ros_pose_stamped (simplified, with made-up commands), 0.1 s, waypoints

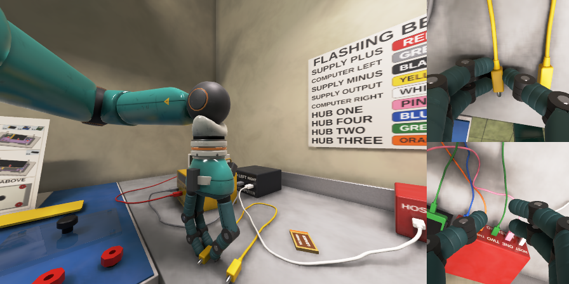R 447 -194 214, 0 0 -100, -21 98 0, 21, tips 0 -19 146, 12 19 147, -12 19 147. L 359 198 17, 0 0 -100, -9 -100 0, 8, tips 0 13 146, 12 -12 147, -12 -12 147. Base. Head 36 0. Camera 172 53 189, 81 59 0, 59 -81 0
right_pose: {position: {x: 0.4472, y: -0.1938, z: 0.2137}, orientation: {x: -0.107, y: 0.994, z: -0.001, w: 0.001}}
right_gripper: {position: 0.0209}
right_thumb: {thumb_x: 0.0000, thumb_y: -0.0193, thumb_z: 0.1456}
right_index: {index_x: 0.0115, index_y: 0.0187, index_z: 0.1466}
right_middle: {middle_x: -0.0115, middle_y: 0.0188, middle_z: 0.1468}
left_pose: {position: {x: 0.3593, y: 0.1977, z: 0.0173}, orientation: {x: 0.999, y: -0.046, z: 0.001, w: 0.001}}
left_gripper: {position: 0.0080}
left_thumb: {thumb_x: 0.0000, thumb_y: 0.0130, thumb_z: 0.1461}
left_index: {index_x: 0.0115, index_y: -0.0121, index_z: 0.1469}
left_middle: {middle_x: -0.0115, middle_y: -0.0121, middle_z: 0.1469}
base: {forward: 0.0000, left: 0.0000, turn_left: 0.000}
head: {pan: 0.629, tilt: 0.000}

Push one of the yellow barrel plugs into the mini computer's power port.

right_pose: {position: {x: 0.4474, y: -0.1936, z: 0.2137}, orientation: {x: -0.107, y: 0.994, z: -0.001, w: 0.001}}
right_gripper: {position: 0.0215}
right_index: {index_x: 0.0115, index_y: 0.0184, index_z: 0.1470}
right_middle: {middle_x: -0.0115, middle_y: 0.0183, middle_z: 0.1469}
left_pose: {position: {x: 0.3604, y: 0.1990, z: 0.0157}, orientation: {x: 0.999, y: -0.047, z: -0.002, w: 0.000}}
left_gripper: {position: 0.0000}
left_thumb: {thumb_x: 0.0000, thumb_y: 0.0060, thumb_z: 0.1430}
left_index: {index_x: 0.0115, index_y: -0.0082, index_z: 0.1448}
left_middle: {middle_x: -0.0115, middle_y: -0.0082, middle_z: 0.1449}
base: {forward: -0.0001, left: 0.0003, turn_left: 0.000}
head: {pan: 0.627, tilt: 0.000}
